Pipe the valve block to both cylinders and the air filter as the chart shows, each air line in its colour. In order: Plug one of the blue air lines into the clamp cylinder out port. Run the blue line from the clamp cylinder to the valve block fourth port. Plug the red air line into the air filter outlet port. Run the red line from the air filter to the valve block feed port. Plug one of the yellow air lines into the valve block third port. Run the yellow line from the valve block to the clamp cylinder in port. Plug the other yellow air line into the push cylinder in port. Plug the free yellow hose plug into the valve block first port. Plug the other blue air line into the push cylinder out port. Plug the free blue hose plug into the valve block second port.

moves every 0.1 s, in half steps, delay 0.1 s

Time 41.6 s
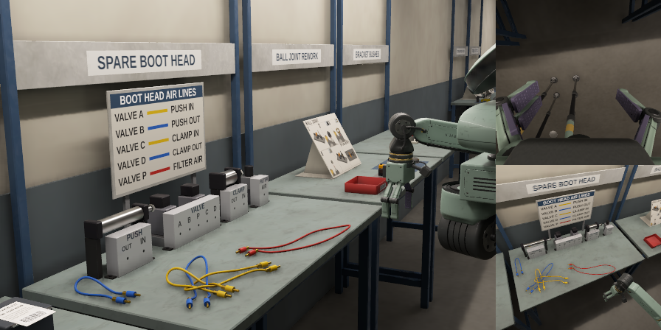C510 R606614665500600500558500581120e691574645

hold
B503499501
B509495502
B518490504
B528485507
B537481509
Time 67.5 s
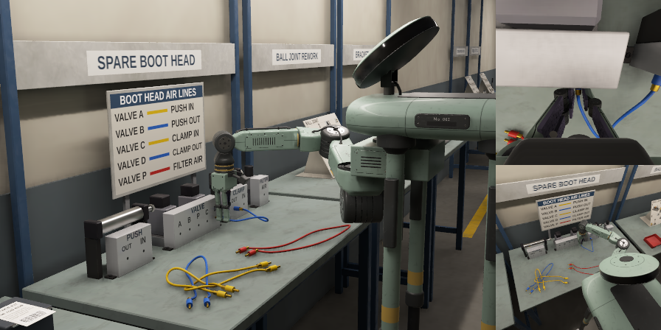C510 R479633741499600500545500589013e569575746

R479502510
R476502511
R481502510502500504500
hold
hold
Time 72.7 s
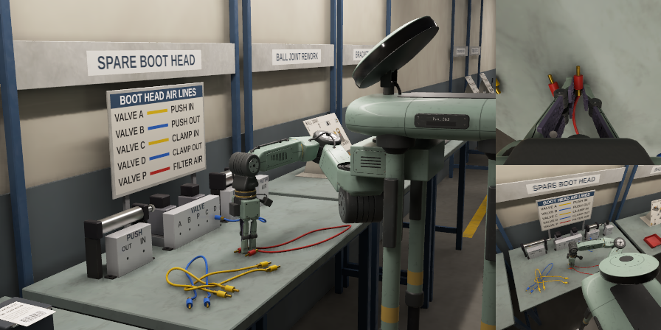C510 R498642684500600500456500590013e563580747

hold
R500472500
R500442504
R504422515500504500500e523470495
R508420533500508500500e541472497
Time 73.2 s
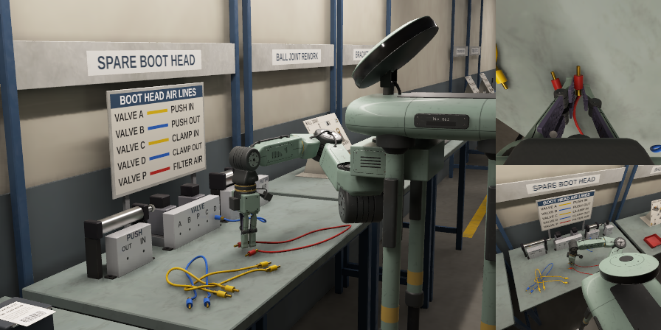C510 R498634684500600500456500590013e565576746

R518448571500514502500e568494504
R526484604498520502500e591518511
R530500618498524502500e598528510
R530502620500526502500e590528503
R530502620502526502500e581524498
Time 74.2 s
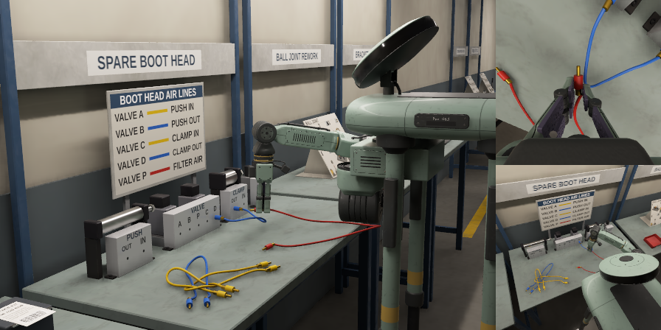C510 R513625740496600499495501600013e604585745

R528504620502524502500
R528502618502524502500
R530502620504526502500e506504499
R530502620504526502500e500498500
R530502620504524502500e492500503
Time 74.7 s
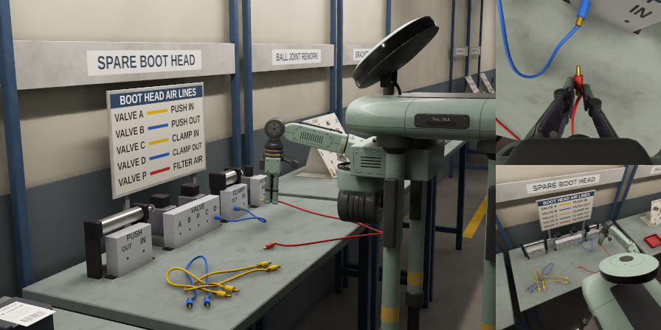C510 R521626773493600500518501598013e608587745

R530502620504524502500e481502508
R528502618504524502500e475500509
R524504618504524502500e467498510
R515514613504522500500e452506514
R502526603504518500500e440510517
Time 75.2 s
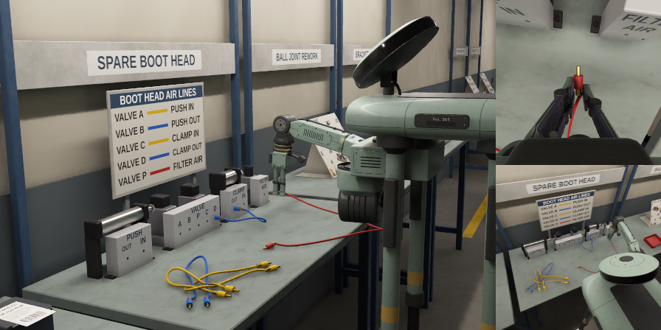C510 R530627805492600502540501592013e600588747

R483538578504512500500e438512515
R472538545504506500500
R478524519
hold
R498500502
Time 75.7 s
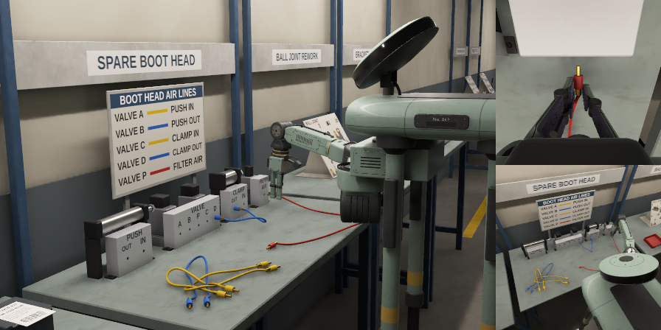C510 R526635819492600504547500588013e590591750

hold
hold
R498500500
R498500500
R492498503
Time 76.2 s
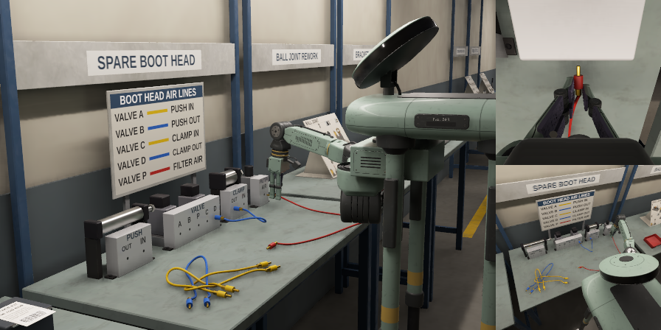C510 R526635819491600504547500588013e589591750

R487498507
R485498506
R487500507
R487500507
R485500508
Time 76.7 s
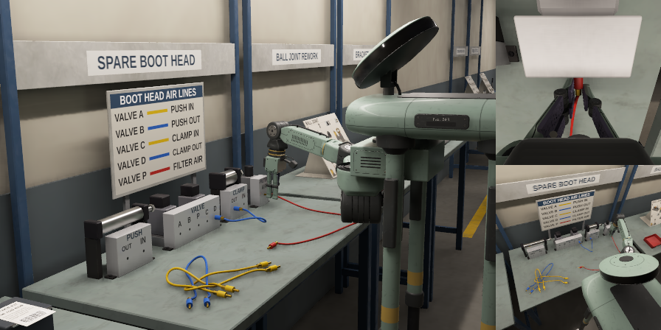C510 R523634821492600504547500588013e584591750

R483500510
R481500510
R478500512502500500500
R474500513
hold
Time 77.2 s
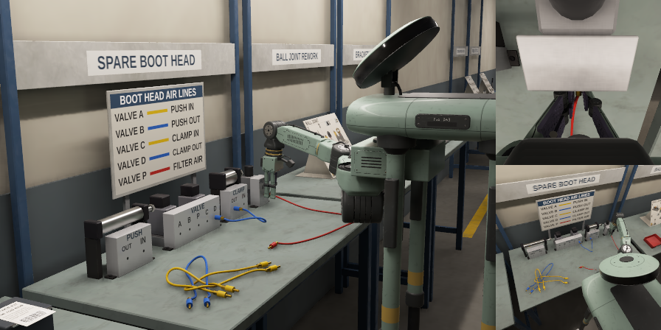C510 R520634823493600503547501589013e578591751

hold
hold
R494500503
R500500500
R502500498
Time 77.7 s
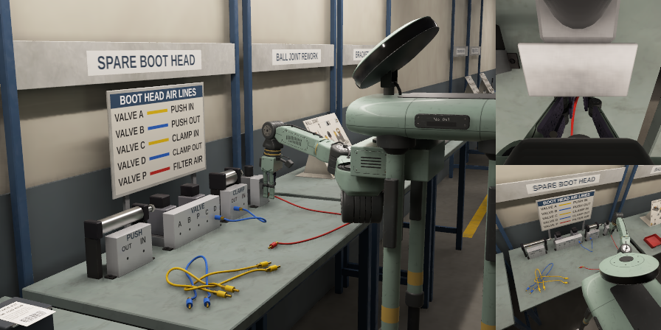C510 R520634823493600504547500588013e580591751

hold
hold
R500498500500500502513
hold
hold
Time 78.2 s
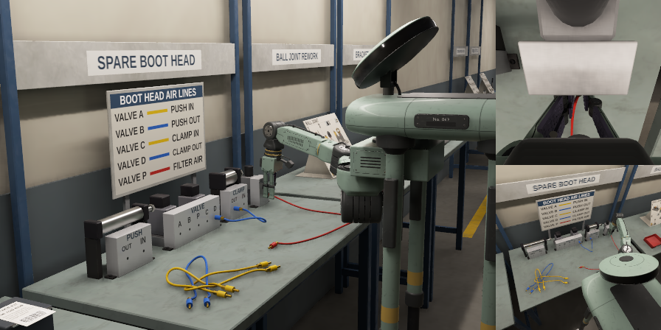C510 R520634822491600504547500588020e581591751

hold
R504502500
hold
hold
hold
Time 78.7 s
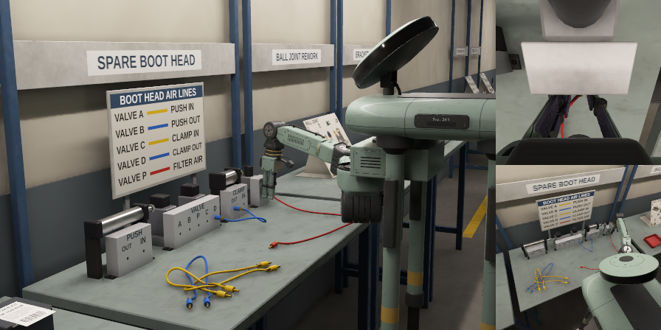C510 R520634822491599505547500588026e581592751

R504472500500500498503
R504442498500498498506
R504422480500494498500e495452493
R501422458498486500500
R499452423498474498500
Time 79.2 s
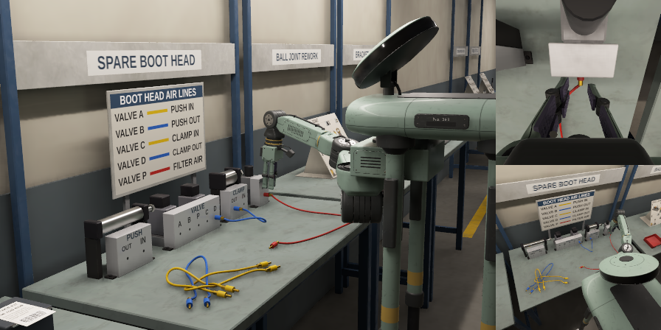C510 R520619818491600504542500591032e581583749

R501488393498464498500
R501502377498458498500e584504490
R503502375498458498500e570502488
R501502371496458498503e560496485
R501504375497458496500e547478481
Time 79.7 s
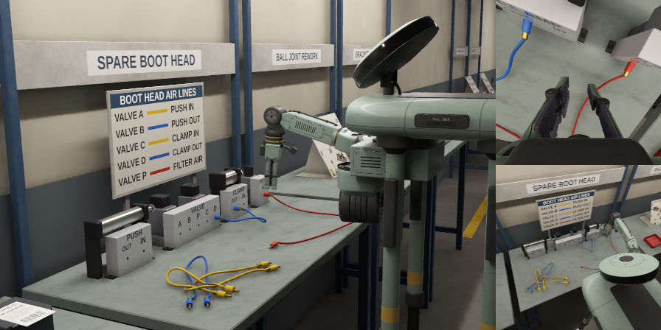C510 R520618786493600502507499600033e602583746

R499504373497456496500e538480482
R499504373496456498500e532494488
R501504373496458498500e523502493
R501504373498458498500e515504496
R499504371498456498500e506504499
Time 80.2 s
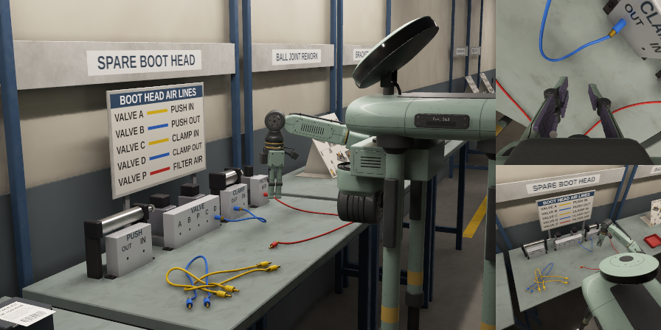C510 R520619752496600500468499595035e610580742

R501504375498458498503e496502502
R501502375498458496500e487498505
R499502373498458498500e477496507
R499502373498458498500e467492508
R501506377498458498500e457490509
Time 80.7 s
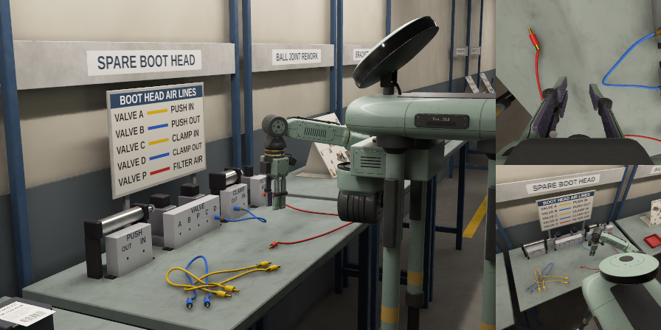C510 R520619719498600500434499575038e606579743

R500516383498460498500e448492512
R499528395498464498500e444496513
R499544427498476500500e456508511
R498552464498488500500e477516509
R500536484
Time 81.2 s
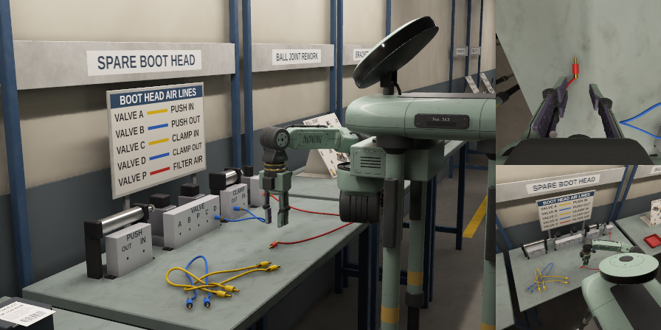C510 R520629696500600501417500555038e594578746

hold
hold
hold
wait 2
R498500502
hold
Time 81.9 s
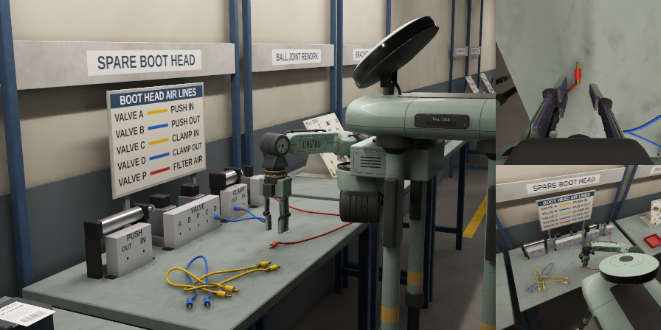C510 R520630695500600500416500555038e594579746

hold
hold
R502516498500516500495
R504532497500532500491
R506542497500534500500
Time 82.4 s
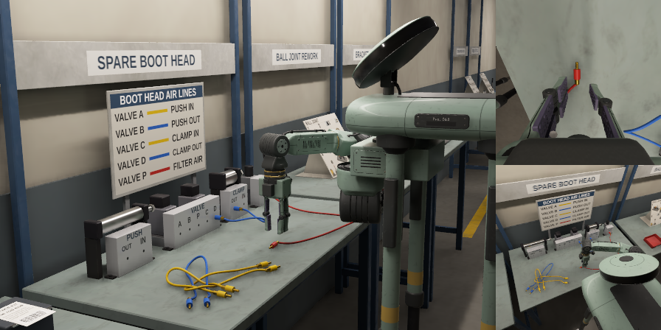C510 R520632695500600500421500561037e595579746

R504544497500528500500
R502538498500516500500
R500528500500504500470e502504502
R500514500
hold
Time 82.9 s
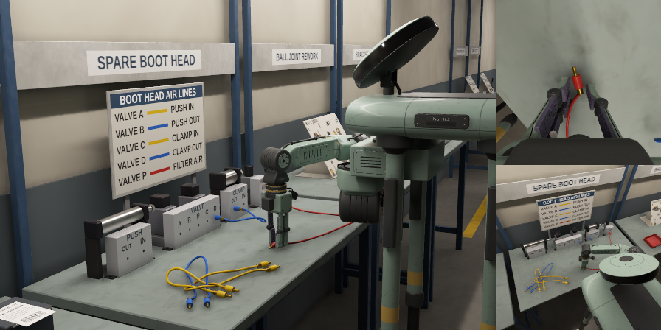C510 R521642695500600500432500573023e595580746

hold
hold
hold
hold
hold
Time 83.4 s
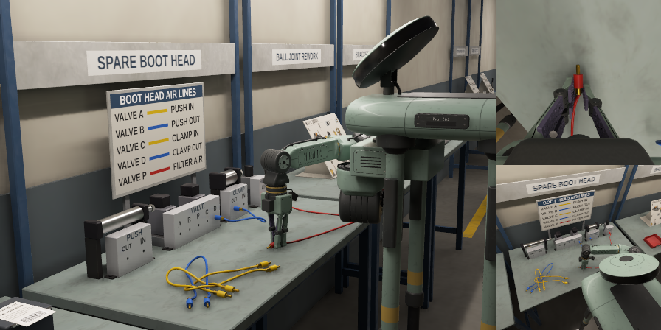C510 R521642695500600500432500573013e595580746

hold
hold
R500470500
R498438500500502500500
R492422503500508500500e501464488
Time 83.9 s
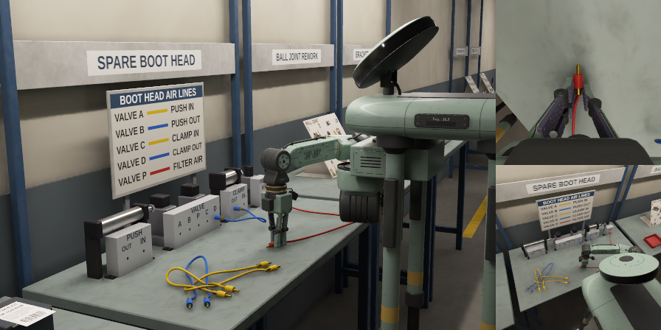C510 R521638695500600500432500574013e596578746

R479426510500520502500e496458485
R454454517498538504500e474480497
R430482526496558503500e453498506
R411502534497574506500e438512513
R399504538499584508500e435504508
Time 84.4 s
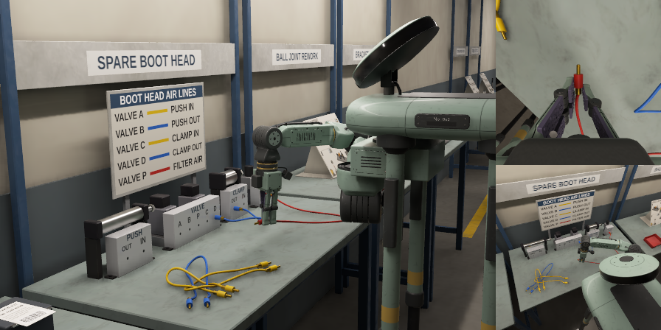C510 R509625700498600498462501592013e587574746

R395506540501586510500e429508506
R394508542503584510500e429504502
R401516538503574510500e434502498
R409526537503560508500e433524502
R428536532503538506500e443538505
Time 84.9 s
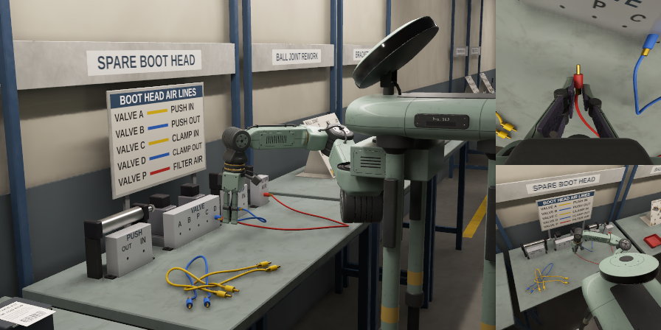C510 R481628711491599503534500594013e567576746

R445540526502520504500e459530503
R470526515e480512500
R489510505
hold
R500500500500502500500
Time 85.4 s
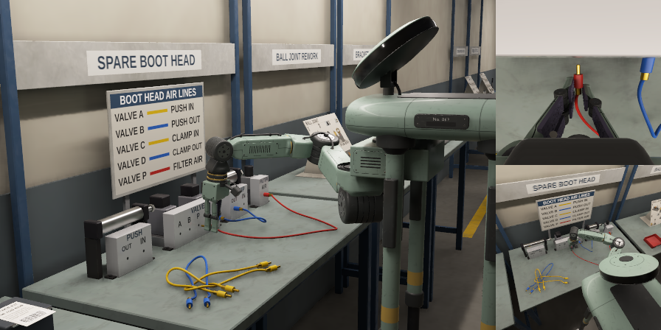C510 R472634715489599506547500589013e561580747

hold
R500500500500500500500
hold
R496498503
R489498507
R487500507
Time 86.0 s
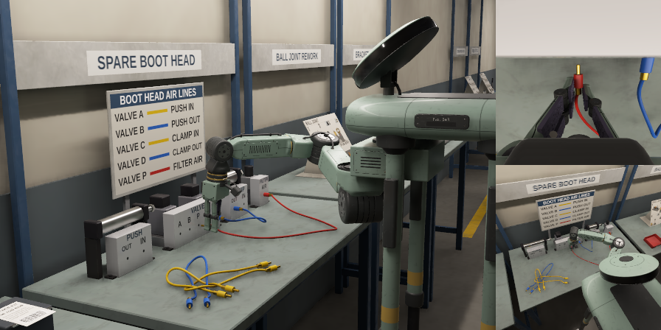C510 R471634716489599506547500588013e561580746

R487500507
R485500506
R485500506
R483500508
R480500512
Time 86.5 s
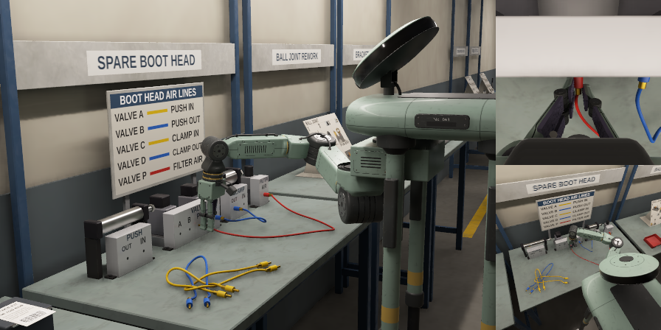C510 R468634717490599505547500588013e558581746

R480500512
R476500513
hold
hold
hold
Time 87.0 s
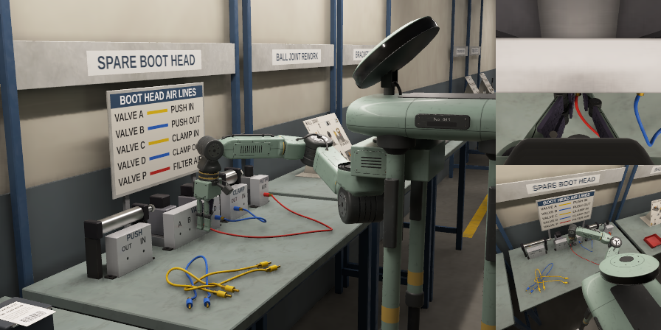C510 R466634718491599505547500588013e556582746

R494500503
R502498500
R502498498
hold
hold
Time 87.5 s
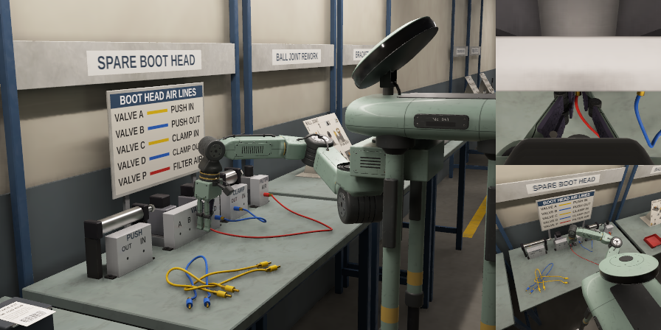C510 R466634718489599506547500588013e557582746

R502498500500500500514
hold
hold
hold
hold
hold
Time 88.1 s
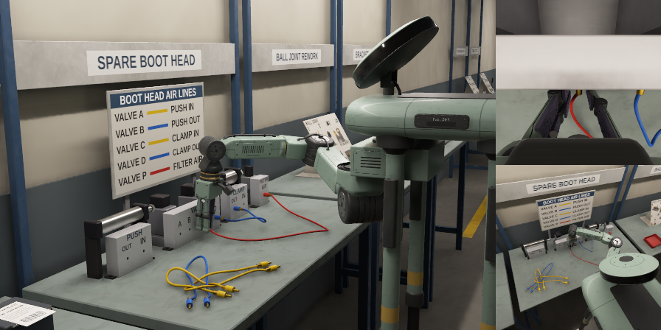C510 R466634718489599506547500588027e557582746

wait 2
R500472498e501478494
R500442498500498500497
R499424492500492500500
R496428479500480500500
R495454461500462500500e483484490
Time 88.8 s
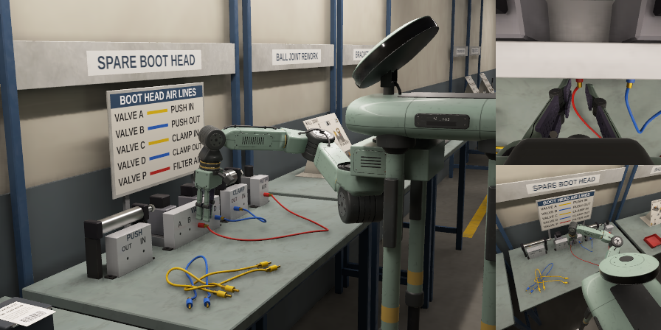C510 R466620716489599505540500592024e556575744

R495482443500444498500e477500493
R493496427500428496500e464512494
R492502416500418496500e455518491
R492502412500414496500e449520488
R493502410500410496500e444520483
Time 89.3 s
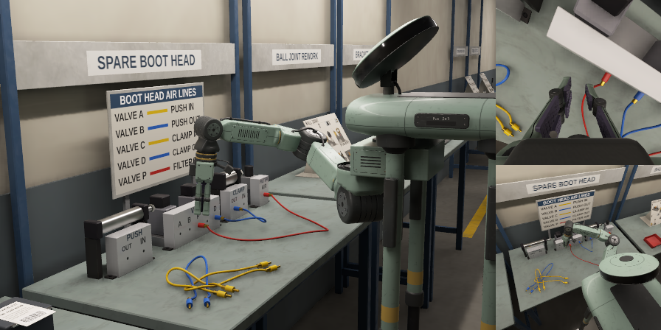C510 R464618698490600499482499598024e546578741

R492500412500412496500e440514477
R492502414500414498500e439516472
R492500412502412498500e435516468
R492500414502414498500e434514462
R490502412502412498500e435508456
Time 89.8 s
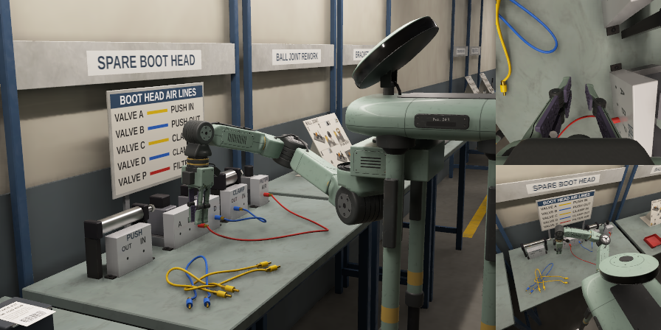C510 R462618674496600495415500552024e528582733

R490502412502412498500e445484451
R492500414504414500500e450476448
R493500410504412502500e444496445
R492502414502414502500e442510443
R492502412502410500500e445510439
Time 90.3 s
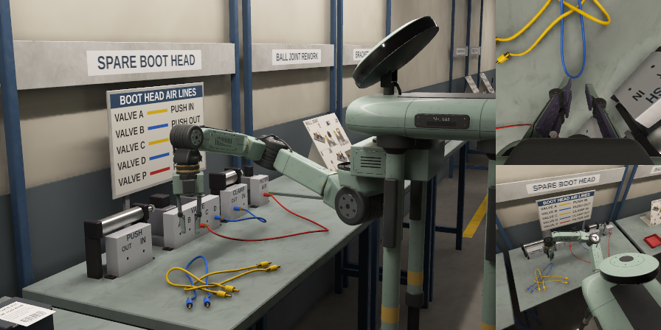C510 R459618650501600497404500472024e512580718

R492500412502412502500e455488436
R492502416502416502500e465480439
R493508423502422502500e466496444
R494518435500434502500e468514452
R495534455500454502500e477522471
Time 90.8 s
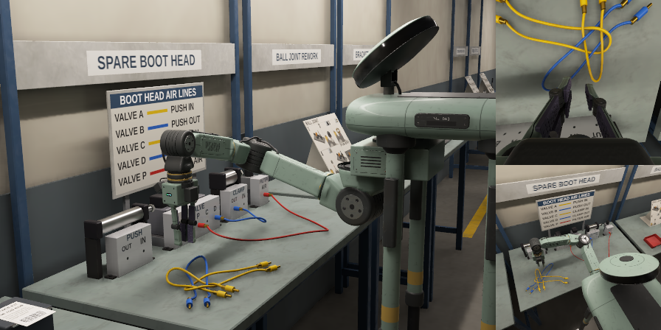C510 R457619628501600500451501413024e501580702

R497540471500470504500
R500528486500484502500
R498510496
hold
hold
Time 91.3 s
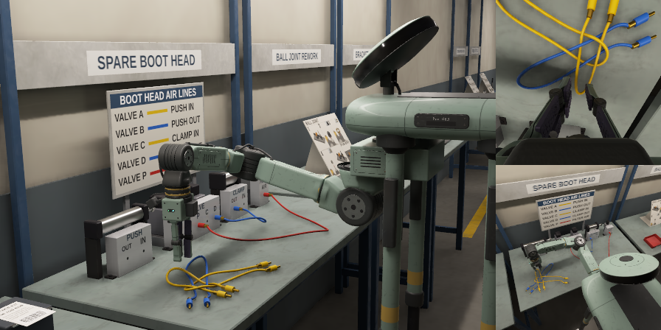C510 R456626623500600500470500405024e499583700

R499516506500504500497
R499532510500508500497
R499538510498508500500
R499534506
R500526502500502500500
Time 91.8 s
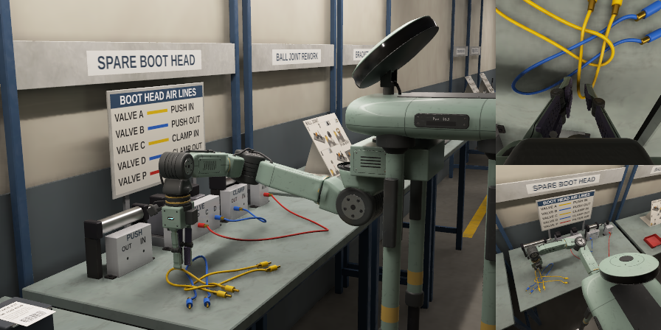C510 R456633625500600500465500406021e499587703

R500518500e500500500
R500508500
R500502500
hold
R500500500500500500479
hold
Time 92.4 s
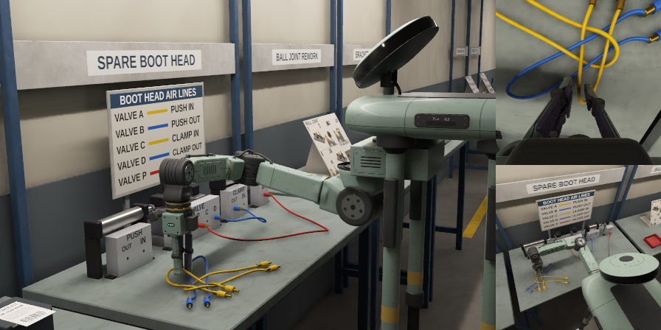C510 R456636625500600500465500406021e500587703

hold
hold
hold
hold
hold
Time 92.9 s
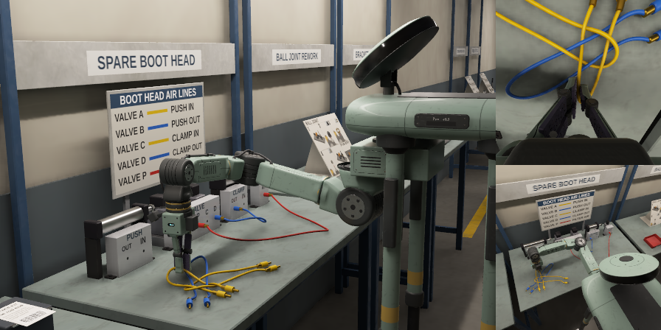C510 R456636625500600500465500406005e500587703

hold
hold
hold
R481484506
R462466512
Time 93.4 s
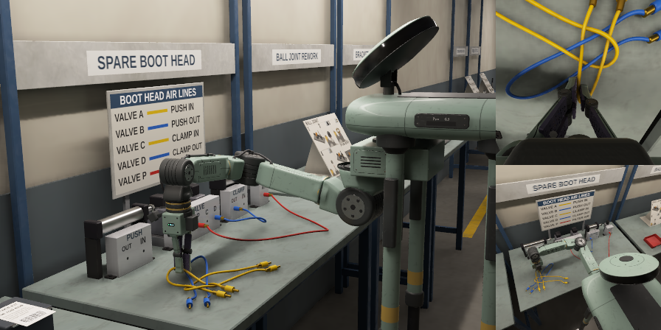C510 R456635625500600500465500406004e499587702

R458456513
R462450514
R469446510e502468484
R477442505
R487440505
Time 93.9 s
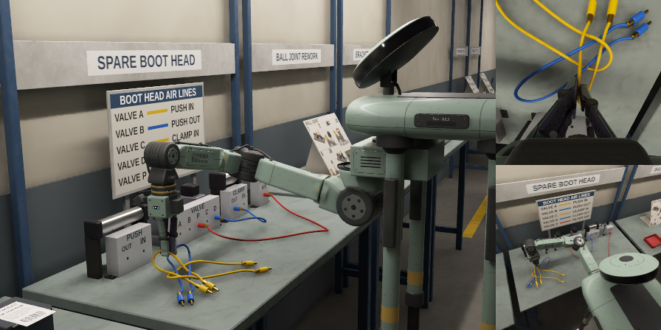C510 R446622628500600500465500406004e499581698

R496438502
R500434500
R502436498e506466483
R502438498e508464483
R502438498
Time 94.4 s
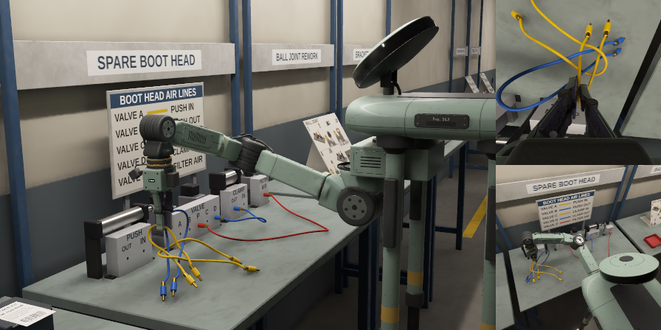C510 R445605628500600500465500406004e500572693

R502444498
R502454500
R500472500
hold
hold
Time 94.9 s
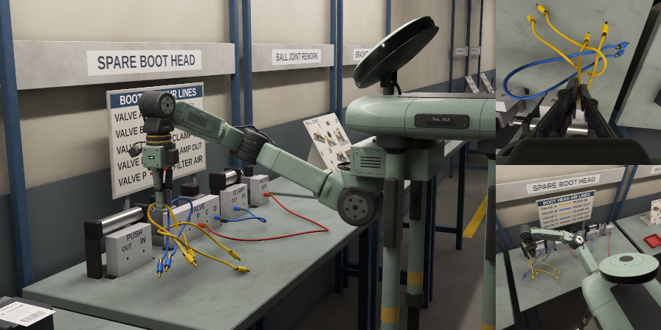C510 R445593628500600500465500406004e501568690

hold
hold
hold
hold
hold
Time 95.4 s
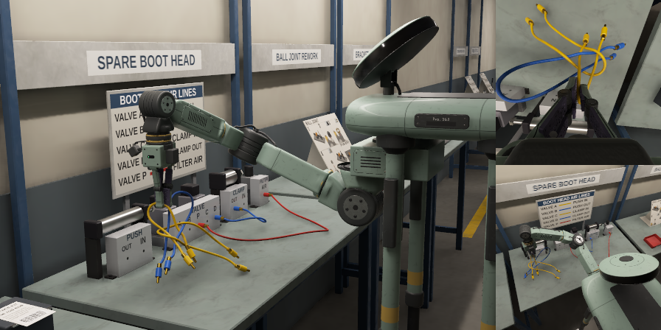C510 R445593628500600500465500406004e501568690

hold
hold
hold
hold
hold
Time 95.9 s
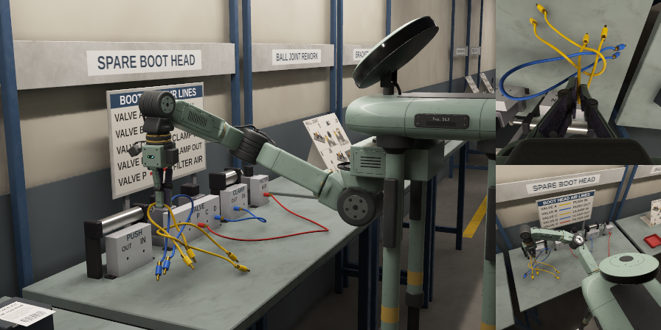C510 R445593628500600500465500406004e501568690

hold
hold
hold
hold
hold
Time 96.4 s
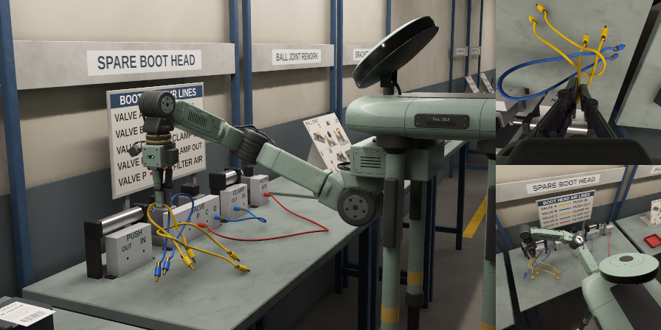C510 R445593628500600500465500406004e501568690

hold
hold
hold
hold
hold
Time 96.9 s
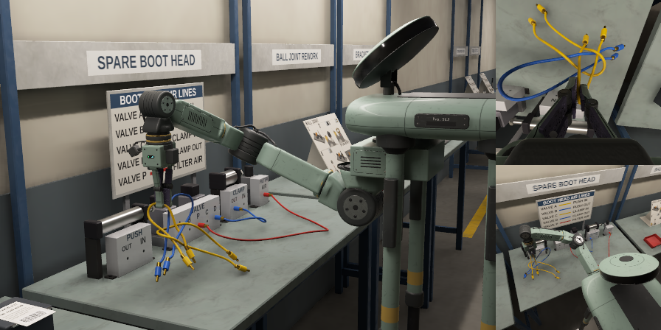C510 R445593628500600500465500406004e501568690

hold
hold
hold
hold
R511522505
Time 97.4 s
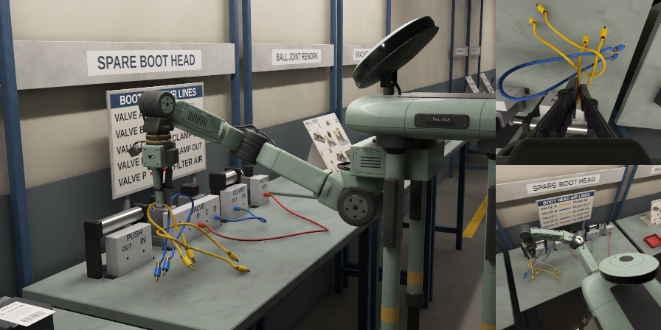C510 R445593628500600500465500406004e501568690

R525544511e507518541
R530556516e510522550
R528556515e511526546
R528558515e509530541
R528556515e508530537
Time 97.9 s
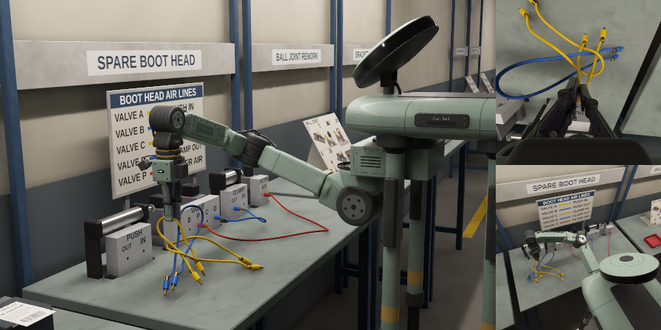C510 R452608632499600500465500406004e503574701

R527558513e510528537
R527558511
R525560509
R523562507
R520564504e505530523
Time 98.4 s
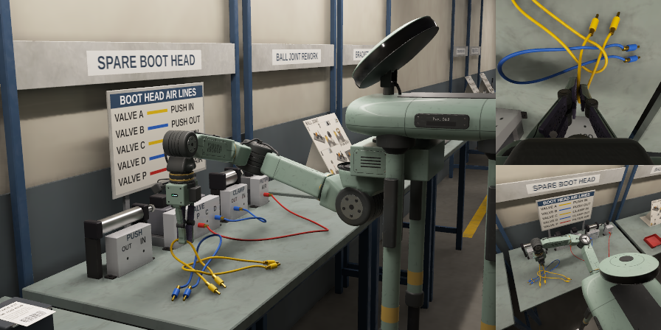C510 R459623634500600500465500406004e505583710

R518560504e506524519
R516552504
R512540501500500500519
R506522501
hold
